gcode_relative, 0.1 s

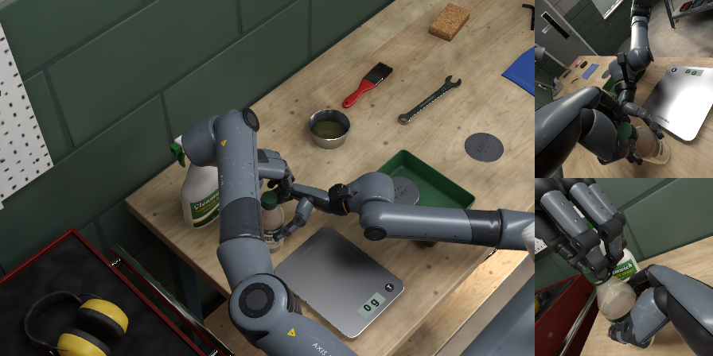R 633 -42 974, 15 89 -44, 99 -16 1, 48, tips 17 16 123, 26 79 124, 6 82 124, -16 81 121. L 633 -42 1062, 0 0 -100, 40 92 0, 24, tips 17 -27 123, 25 -68 124, 6 -67 124, -14 -64 121. Camera -23 583 2279, 45 -43 -79, -71 -71 -2

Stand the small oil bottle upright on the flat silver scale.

T1 G91 G1 X-0.4 Y-0.2 Z-1.4 A0.0 B0.0 C0.0 S33.2
T2 G91 G1 X-0.3 Y-0.4 Z-0.2 A0.0 B-0.1 C0.5 S24.2
T2 M100 (thumb) -0.2 3.6 0.5
T2 M100 (index) 0.0 -2.5 0.5
T2 M100 (middle) 0.0 -1.5 0.5
